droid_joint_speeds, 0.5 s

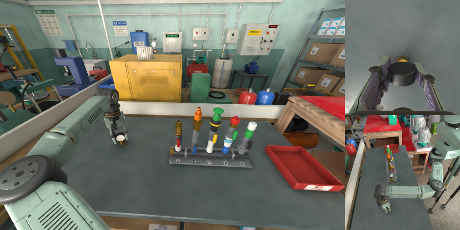R joints -67 98 84 75 84 98 151, 753 294 43, 0 0 -100, 34 -94 0, 45. Torso joints 616. Base. Camera 245 2 516, 84 1 -54, 2 -100 0

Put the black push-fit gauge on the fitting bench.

[0.00, 0.00, 0.01, 0.00, 0.00, -0.01, 0.00, 0.72, 0.000, 0.000, 0.000, 0.000]
